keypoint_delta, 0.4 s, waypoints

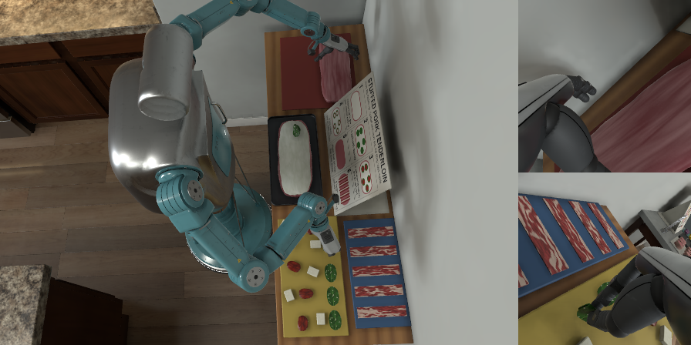R 100 1449 320, 0 100 0, 41 0 -91, 0, tips 14 32 124, 18 47 124, 6 45 63. L 173 1436 1070, 0 100 0, -100 0 -1, 96, tips 15 32 111, 21 -125 112, 4 -125 113. Base. Camera 2367, -9 92 38, 100 9 0

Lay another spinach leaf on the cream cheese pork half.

R479489549496501499502501502t502512497i501491496m500499500 L500500500t499501499m500500500 B500499500
